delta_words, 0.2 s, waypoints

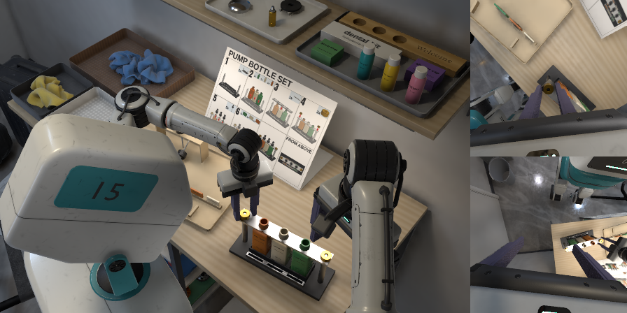R 173 757 432, 0 100 0, -54 0 84, 128. L 10 1078 767, 0 100 0, 94 0 33, 35. Base. Camera 1226, -1 74 67, 100 1 0

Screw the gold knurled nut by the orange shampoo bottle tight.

R right 0 L right 0 ccw 1 close 16 B500500500
